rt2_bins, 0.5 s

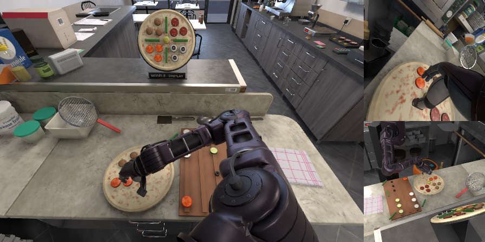R 403 -134 73, 1 -1 -100, 90 44 0, 50, tips 13 8 104, 20 70 105, 5 71 105, -8 34 55, -18 33 50. Base. Head -48 44. Camera 105 -64 630, 48 -53 -70, -75 -67 0

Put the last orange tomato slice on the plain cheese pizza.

0 54 91 128 128 129 198 95 128 128 128 128 128 128 128 128 128 128 128 128 128 128 128 128 128 128 128 128
